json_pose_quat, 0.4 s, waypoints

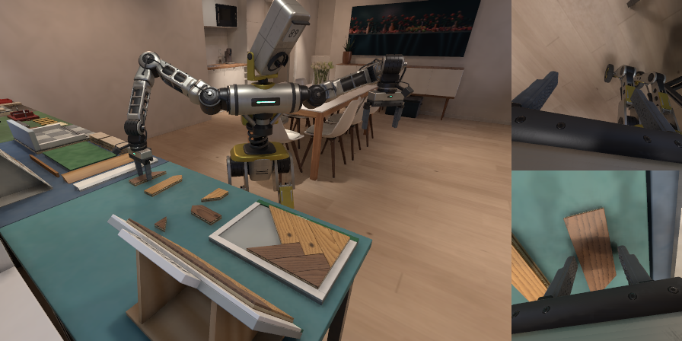R 108 -526 23, 0 0 -100, -73 -68 0, 62. L 297 396 250, 0 0 -100, 0 -100 0, 110. Base. Camera 1177 -189 531, -89 12 -44, 14 99 -1
{"right": {"position": [0.108, -0.526, 0.023], "rotation": [0.000, 0.916, -0.401, 0.001], "gripper": 0.062}, "left": {"position": [0.297, 0.396, 0.250], "rotation": [0.000, 1.000, 0.000, 0.000], "gripper": 0.110}, "base": [0.000, 0.000, 0.000]}

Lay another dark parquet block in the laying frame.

{"right": {"gripper": 0.044}}
